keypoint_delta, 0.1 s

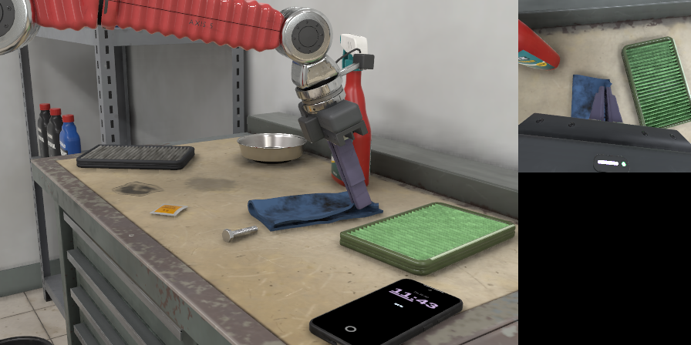R 158 289 908, 36 92 11, 29 0 -96, 5. Camera 1216, 0 26 96, 100 0 0

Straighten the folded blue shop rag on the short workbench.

R500500500495500515505500485
